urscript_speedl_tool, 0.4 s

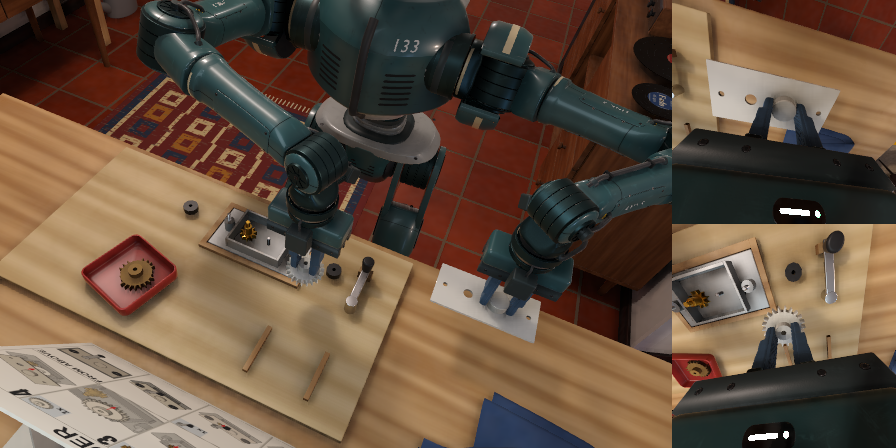R 22 632 441, 0 100 -1, 91 0 -41, 20. L 315 626 388, 0 100 0, 92 0 -39, 30. Base. Camera 737, 8 77 63, 99 -11 0

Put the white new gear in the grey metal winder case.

speedl(in_tool([0.074, -0.120, 0.000, -0.01, 0.01, -0.01]), a=5) # right
rq_move(255) # right
speedl(in_tool([0.000, 0.000, 0.000, 0.00, 0.00, 0.00]), a=5) # left
rq_move(255) # left
set_base([0.000, 0.000, 0.000])
